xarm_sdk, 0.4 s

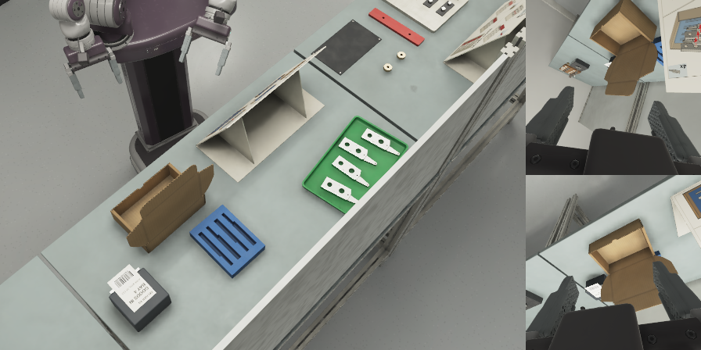R 262 -311 366, 33 -1 -94, 9 100 2, 94. L 329 -44 349, 43 -66 -61, 74 64 -18, 94. Base. Camera 1262 -510 1578, -39 30 -87, 55 83 4
right.set_servo_cartesian([262.3, -310.7, 366.3, 178.5, 19.4, 174.2])
right.set_gripper_position(850)
left.set_servo_cartesian([329.0, -43.6, 349.0, -163.9, 50.6, 143.5])
left.set_gripper_position(850)
base.move(0.0, 0.0, 0.0)

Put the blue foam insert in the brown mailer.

right.set_servo_cartesian([263.5, -312.2, 365.8, 178.5, 19.4, 174.1])
left.set_servo_cartesian([330.2, -45.1, 348.9, -163.9, 50.6, 143.5])
base.move(81.0, -68.6, 7.8)
